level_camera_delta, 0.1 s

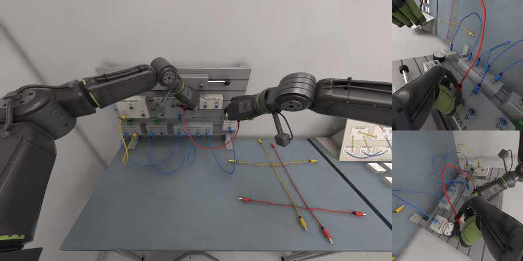R 159 284 408, 24 70 68, -97 17 17, 3, tips 18 34 106, 19 58 108, 7 45 64, -10 43 56, -22 42 51. L -50 303 525, -24 72 66, -94 -35 3, 2, tips 20 -34 106, 20 -57 107, 7 -45 62, -10 -43 56, -22 -42 51. Base. Head 0 40. Camera 1450, 0 64 77, 100 0 0

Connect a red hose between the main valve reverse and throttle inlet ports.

R500501502500500500497t500504498i501496498m500500500r500499501l500500500 L499500505500500500498t499481489i502517489m500500500r500500500l501500501 B500500500
